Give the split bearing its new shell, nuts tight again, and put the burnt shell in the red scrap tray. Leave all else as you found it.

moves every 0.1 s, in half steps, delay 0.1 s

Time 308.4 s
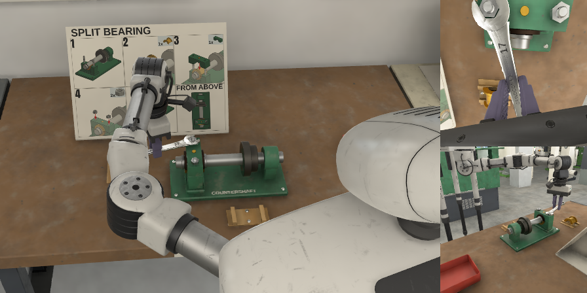C543 R468732492500600500540500408017e469675401

hold
hold
R504500495500492500500
R505500491501488498500
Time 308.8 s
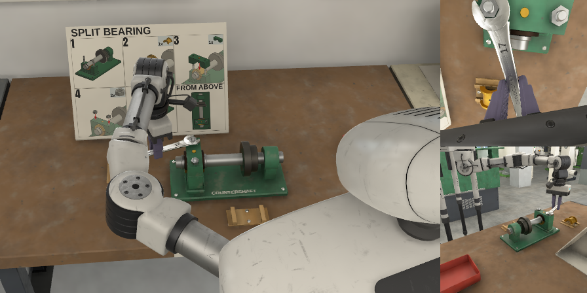C543 R468732491500600500542500409017e469674401

hold
hold
hold
R503498497498494499500
R504498493498490499500
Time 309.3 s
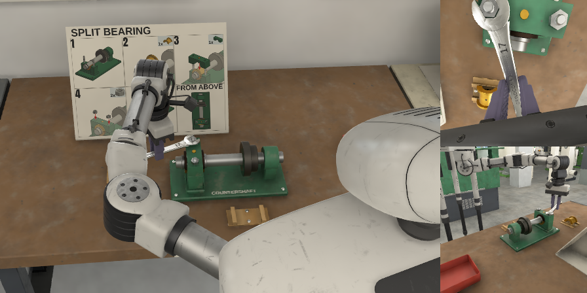C543 R468732490500600500547500412017e468674400

hold
R501500496501496498500
hold
hold
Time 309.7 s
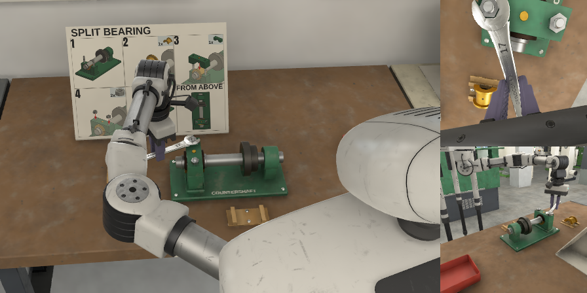C543 R469732489500600500551500414017e467674399

R500498500
R503498497498496499500
R507498492500488500500
R508498488500480500500
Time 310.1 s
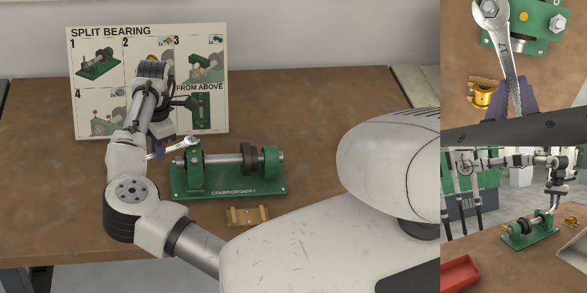C543 R469732488500600500554500416017e467674398

R509498486500480500500
R509498486500480500500e496490486
R511500487501478498500
R511500487501478498500
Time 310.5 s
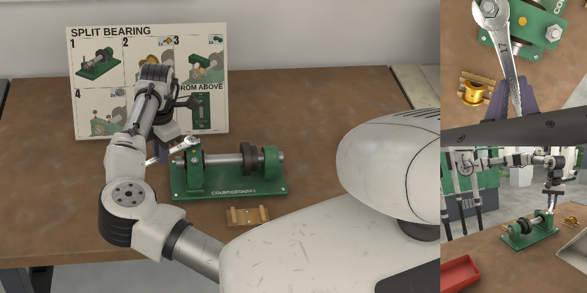C543 R472732486500600500565500424017e466673395

R512498489498478499500
R512498489500478500500
R513498487500478500500
R512498489500478500500
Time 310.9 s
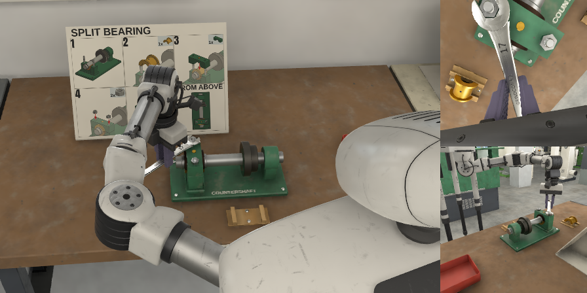C543 R474732484500600500574500433017e466673394

R512498489500480500500
R511498493501484498500
R506498496501490498500
hold
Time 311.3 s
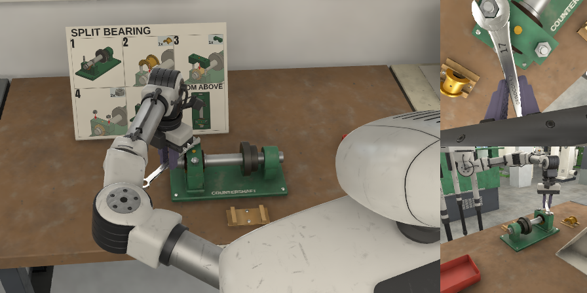C543 R476731482500600500582500443017e465672392

hold
R498494499
R499488497
R497484495e499484496
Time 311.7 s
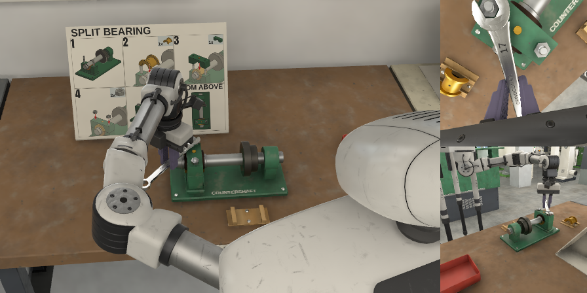C543 R476731482501600500582499443017e465672392

R497486495
R499486496
R500488494
R499484489
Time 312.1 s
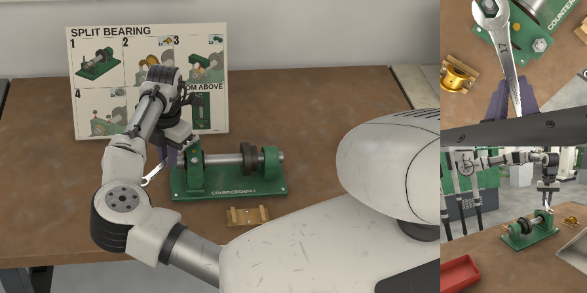C543 R476728480501600500582499443017e464670391

R499484485
R500486481
R500490479
R504494480499504502500
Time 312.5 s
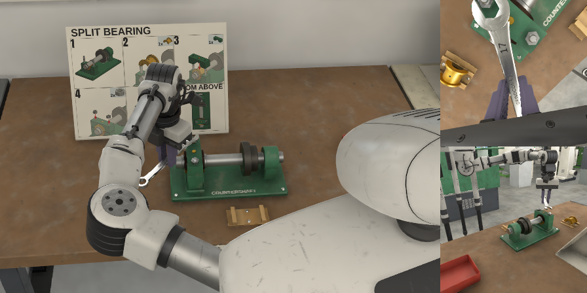C543 R476725477500600500582500443017e464669388

R511496480499506502500
R518498478500512500500
R522498478501518498500
R526500477501524498500e495496484
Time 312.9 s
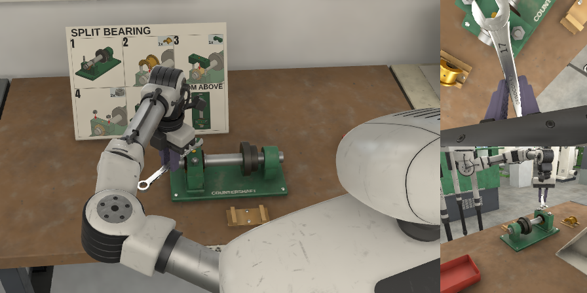C543 R479725473500600500578500437017e462668384

R531502476500528500500
R535502476500532500500
R537502476500536500500
R538500479498538499500
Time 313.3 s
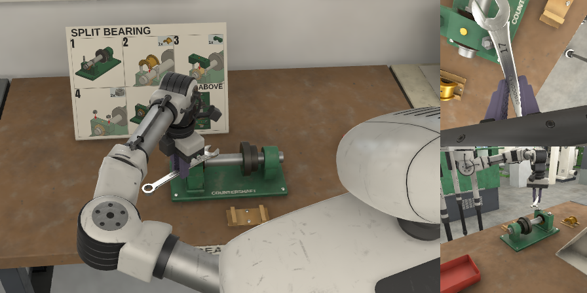C543 R485725468500600500562500422017e461668381

R542502480498540499500e499500496
R546502481500540500500
R546504481500538500500
R545504485500532500500
